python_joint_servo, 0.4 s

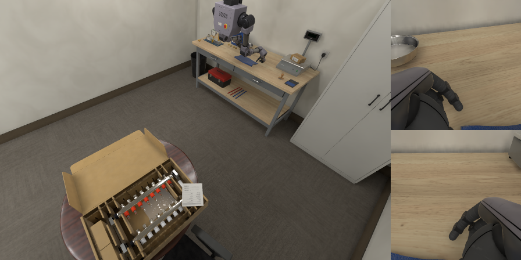R joints 12 -6 73 17 -52 19, 540 -137 191, -5 55 -83, 96 -21 -19, 26, tips 15 17 125, 23 72 126, 5 44 75, -11 40 66, -27 37 59. L joints 20 1 62 33 -53 2, 571 173 191, -10 -54 -83, -99 -4 14, 20, tips 15 -22 125, 23 -70 125, 5 -43 75, -11 -40 66, -27 -38 60. Torso joints 697. Base. Camera -1493 -1449 1338, 39 53 -75, 81 -59 1
right.servo_j([0.208, -0.099, 1.278, 0.292, -0.915, 0.330])
right.gripper.move(0.026)
right.move_thumb(0.015, 0.017, 0.125)
right.move_index(0.023, 0.072, 0.126)
right.move_middle(0.005, 0.044, 0.075)
right.move_ring(-0.011, 0.040, 0.066)
right.move_little(-0.027, 0.037, 0.059)
left.servo_j([0.354, 0.022, 1.087, 0.574, -0.920, 0.036])
left.gripper.move(0.020)
left.move_thumb(0.015, -0.022, 0.125)
left.move_index(0.023, -0.070, 0.125)
left.move_middle(0.005, -0.043, 0.075)
left.move_ring(-0.011, -0.040, 0.066)
left.move_little(-0.027, -0.038, 0.060)
torso.move(0.697)
base.move(0.000, 0.000, 0.000)

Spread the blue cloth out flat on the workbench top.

right.servo_j([0.205, -0.101, 1.277, 0.286, -0.905, 0.331])
right.gripper.move(0.022)
right.move_thumb(0.015, 0.021, 0.125)
right.move_index(0.023, 0.070, 0.126)
right.move_middle(0.005, 0.043, 0.074)
right.move_ring(-0.011, 0.040, 0.065)
left.servo_j([0.351, 0.019, 1.083, 0.567, -0.908, 0.036])
left.move_thumb(0.014, -0.023, 0.124)
left.move_index(0.022, -0.070, 0.125)
left.move_middle(0.005, -0.043, 0.074)
left.move_little(-0.027, -0.038, 0.059)
